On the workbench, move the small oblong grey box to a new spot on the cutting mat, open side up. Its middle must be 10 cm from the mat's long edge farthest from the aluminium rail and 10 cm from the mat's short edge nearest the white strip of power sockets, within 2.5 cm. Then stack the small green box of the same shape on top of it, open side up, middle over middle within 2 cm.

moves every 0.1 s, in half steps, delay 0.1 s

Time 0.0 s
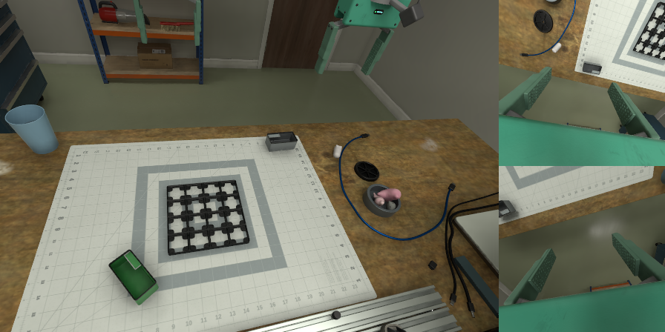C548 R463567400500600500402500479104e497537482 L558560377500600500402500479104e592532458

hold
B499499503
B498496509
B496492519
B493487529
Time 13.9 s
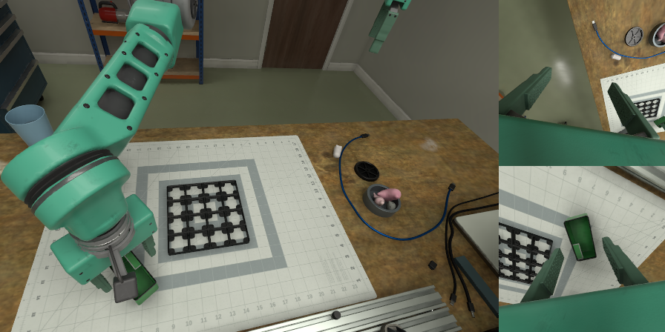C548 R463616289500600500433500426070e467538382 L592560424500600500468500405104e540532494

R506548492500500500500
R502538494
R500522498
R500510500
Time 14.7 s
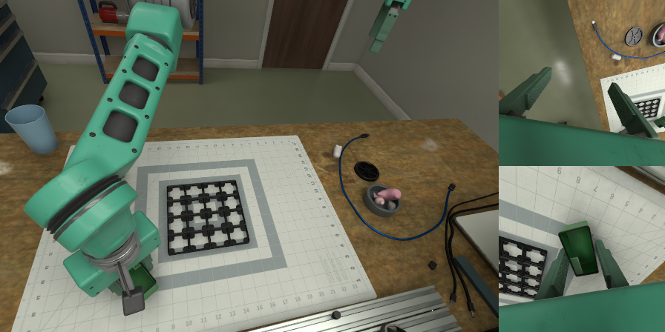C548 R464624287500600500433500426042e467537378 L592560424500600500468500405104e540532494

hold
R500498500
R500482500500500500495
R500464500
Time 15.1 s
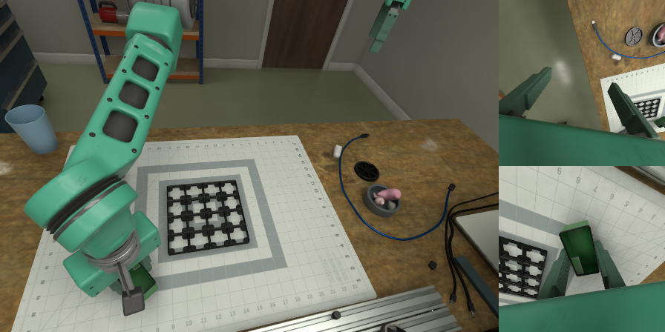C548 R464624287500600500433500426041e467537378 L592560424500600500468500405104e540532494

R500448500
R500446500
R500462500
hold
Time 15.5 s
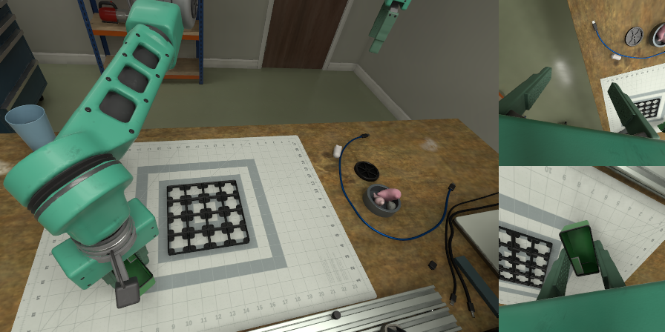C548 R464615287500600500433500426041e467537381 L592560424500600500468500405104e540532494

hold
hold
hold
R488496522
R476490546
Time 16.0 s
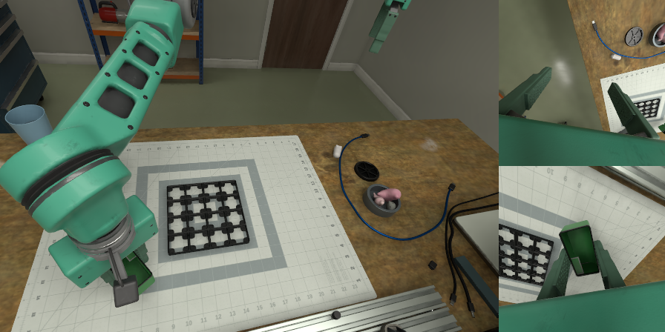C548 R464614287500600500433500426041e467537381 L592560423500600500468500405104e540532494

R460488574
R455486588
R451484596
R449486598
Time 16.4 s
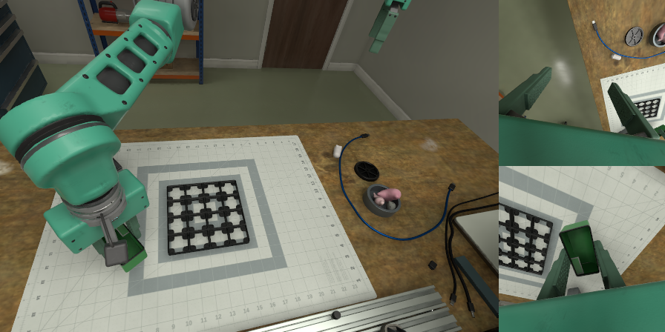C548 R457612299500600500433500426041e466543393 L592560423500600500468500405104e540532494

R449490600
R449492598
R449494600
R447496600
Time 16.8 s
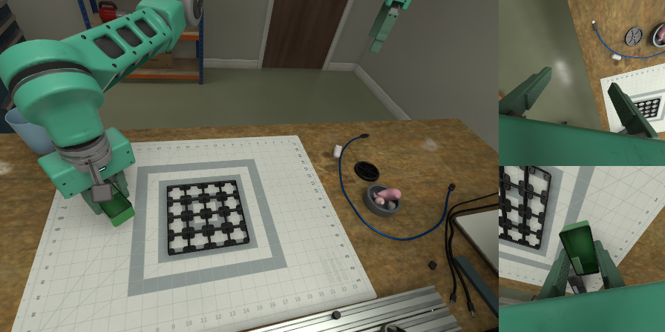C548 R447609318500600499433500426041e466547411 L592560423500600500468500405104e540532494

R447500600e516498576
R449502596e520494570
R457508586e522494560
R462512574e522498548
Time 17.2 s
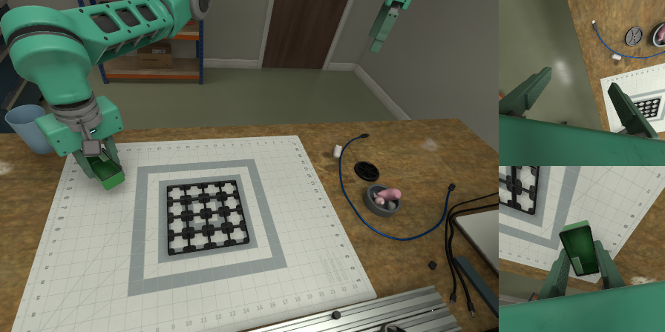C548 R437609337500600500433500426041e469547426 L592560423500600500468500405104e540532494

R470516556e518500534
R480520536e512500520
R490518518e506500510
R496512506
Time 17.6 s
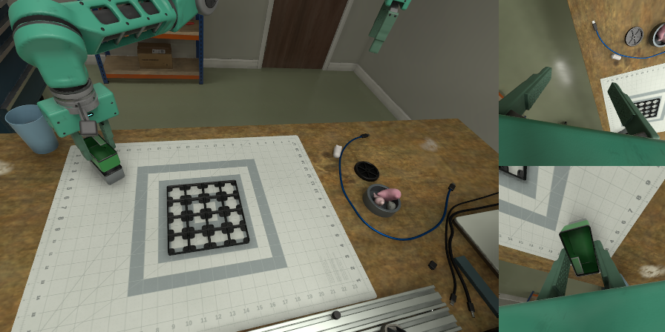C548 R431612348500600500433500426041e472547433 L592560424500600500468500405104e540532494

hold
R500502500
hold
hold
R500504500
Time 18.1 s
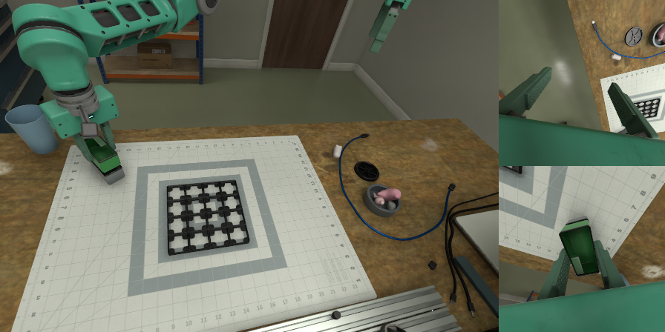C548 R431613349500600500433500426041e473547434 L592560424500600500468500405104e540532494

R500510500
R500514500
R500514500
R500510498
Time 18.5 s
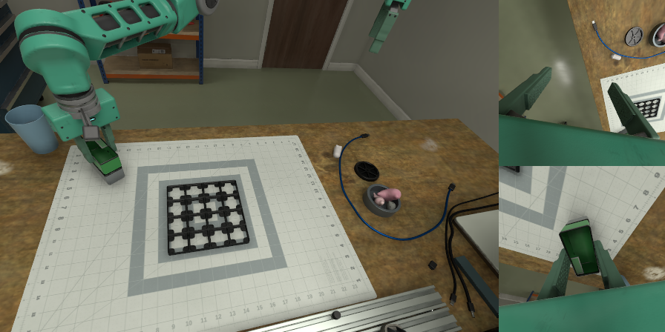C548 R431615349500600500433500426041e473547434 L592560424500600500468500405104e540532494

hold
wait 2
R500502502500498500529
hold
R500502502500500500500
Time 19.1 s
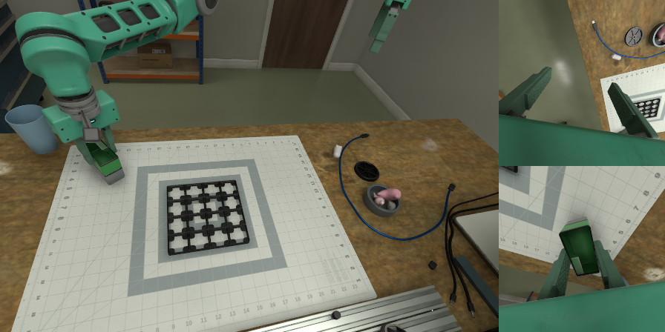C548 R430616349500600500433500426040e473547434 L592560423500600500468500405104e540532494

hold
hold
hold
hold
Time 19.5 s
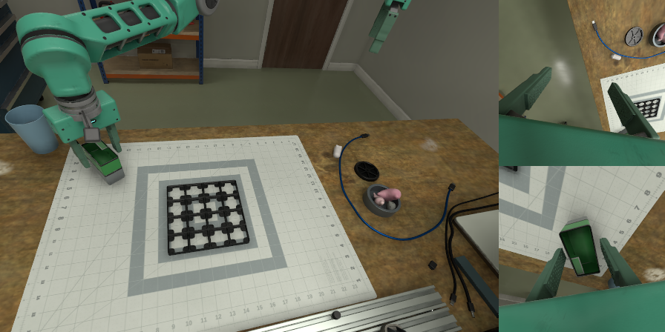C548 R430616349500600500433500426066e473547434 L592560423500600500468500405104e540532494

hold
R500488500
R500468500
R500442498
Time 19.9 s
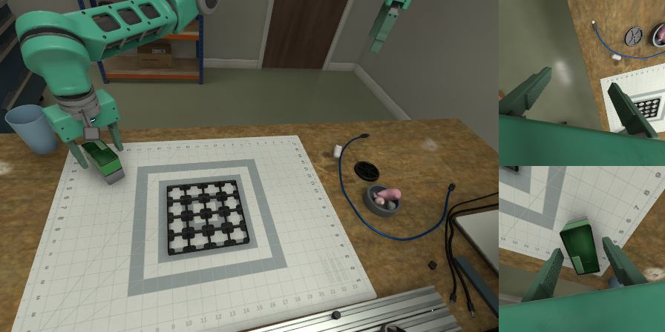C548 R430615349500600500433500426070e473547434 L592560424500600500468500405104e540532494

R500420498
R502414504
R506416512
R512432520
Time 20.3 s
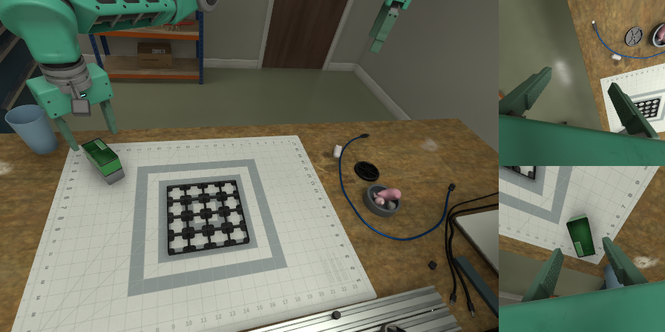C548 R431600350500600500433500426070e473546434 L592560423500600500468500405104e540532494

R512444524
R510464520
R504482510
hold
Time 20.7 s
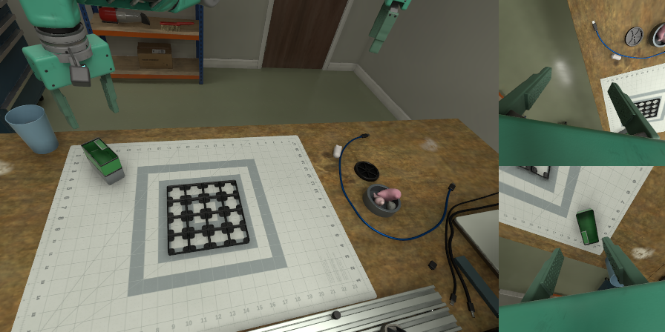C548 R433590354500600500433500426070e474543437 L592560424500600500468500405104e540532494

R500498500
hold
hold
hold
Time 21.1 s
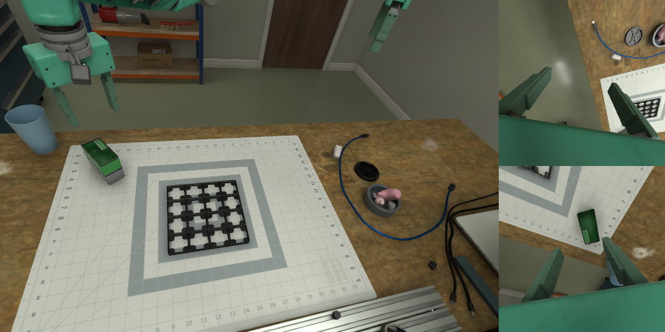C548 R433590354500600500433500426070e474543437 L592560424500600500468500405104e540532494

hold
hold
hold
hold
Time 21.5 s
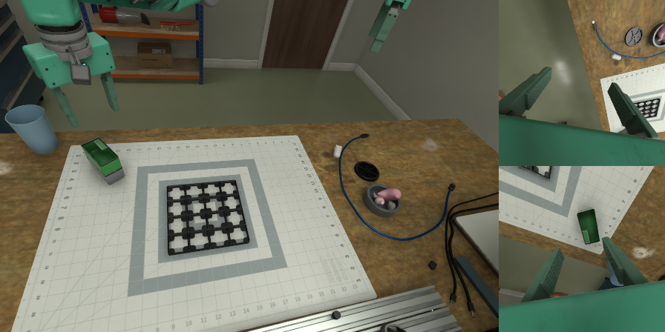C548 R433590354500600500433500426070e474543437 L592560424500600500468500405104e540532494

done
